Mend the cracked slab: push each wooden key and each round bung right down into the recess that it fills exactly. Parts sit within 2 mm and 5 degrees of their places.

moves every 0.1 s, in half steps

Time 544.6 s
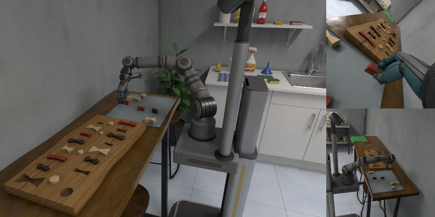C525 R451621523503600499460500409005t513530604i519547605m505548605e535574541

R486502359
R487500358498494499500
R486500355498494496500
R486500355
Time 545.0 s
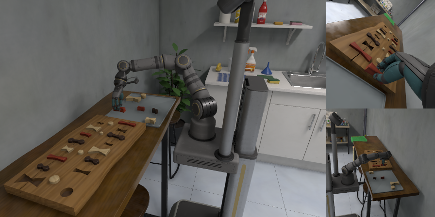C525 R449621500504600499462500407005t513530604i519547605m505548605e531571535

R485500357498496496500
R488500361498496499500e459498460
R489498362498494499500
R488498363498494499500
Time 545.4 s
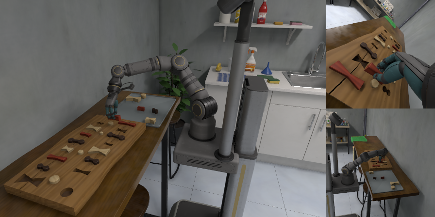C525 R447622477506600498465501406005t513530604i519547605m505548605e525570529

R487498362497494498500t501514495i499491496
R485498361
R484496363497496498500
R485498361498496499500
